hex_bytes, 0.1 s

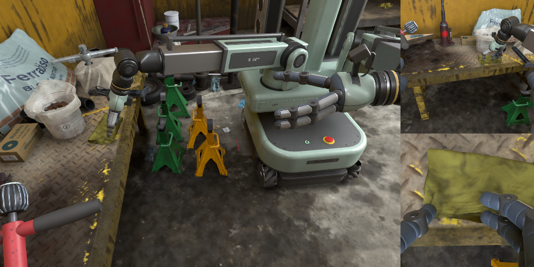R -334 533 638, -44 90 -4, -10 -1 99, 47, tips 0 -42 146, 12 22 147, -12 22 147. L 147 265 388, -96 18 20, 20 0 98, 126, tips 0 75 145, 12 -74 147, -12 -74 147. Camera 1024, -3 68 73, 100 4 0

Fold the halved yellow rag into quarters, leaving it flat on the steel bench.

81F7E87F9840808742A0F800800800800800800800800800800800800800800800000800800800800800800800800800
